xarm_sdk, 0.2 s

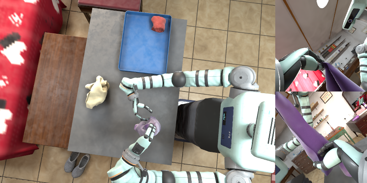R 468 -7 1037, -95 31 -1, 31 95 0, 25, tips 13 20 105, 18 58 106, 3 58 106. L 466 37 1332, -35 -75 -57, 24 51 -82, 0, tips 10 -39 104, 18 -37 104, 3 -39 106. Base. Camera 526 -7 2034, 2 -12 -99, -99 -13 0
right.set_servo_cartesian([467.8, -7.4, 1036.7, -172.9, -89.4, 154.8])
right.set_gripper_position(265)
right.move_thumb(12.5, 20.3, 104.6)
right.move_index(17.9, 58.3, 105.7)
right.move_middle(3.1, 57.9, 105.7)
left.set_servo_cartesian([465.9, 36.8, 1331.7, -124.6, 0.2, 155.0])
left.set_gripper_position(0)
left.move_thumb(9.7, -38.9, 104.4)
left.move_index(18.0, -37.3, 103.7)
left.move_middle(3.4, -39.3, 105.9)
base.move(0.0, 0.0, 0.0)

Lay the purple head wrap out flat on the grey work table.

right.set_servo_cartesian([459.4, -8.4, 1037.4, -177.5, -89.5, 159.4])
right.set_gripper_position(266)
right.move_thumb(12.9, 20.2, 104.1)
right.move_index(18.0, 58.1, 105.0)
right.move_middle(3.1, 58.5, 105.9)
left.set_servo_cartesian([465.8, 36.9, 1331.7, -124.6, 0.1, 154.9])
left.move_thumb(16.9, -68.4, 88.5)
left.move_index(14.5, -19.4, 93.0)
left.move_middle(4.4, -28.4, 99.1)
base.move(0.2, 0.0, 0.0)
